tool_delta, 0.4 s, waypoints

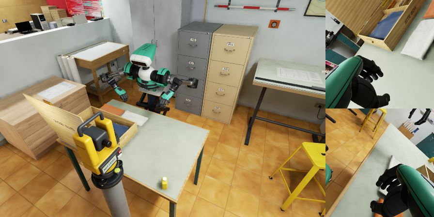R -397 961 1483, 5 100 -2, 88 -5 -47, 35, tips 15 22 124, 21 71 125, 4 72 125, -13 73 122, -28 75 109. L 9 857 1232, -3 100 -2, 83 4 56, 41, tips 15 -19 124, 21 -74 125, 4 -75 125, -12 -75 122, -28 -78 109. Base. Camera 1862, -1 59 81, 100 1 0

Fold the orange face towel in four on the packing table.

R497500502500501500501t500500500i500500500m500500500r500500500l500500500 L499497502500500500499t500500500i500500500m500500500r500500500l500500500 B555495499
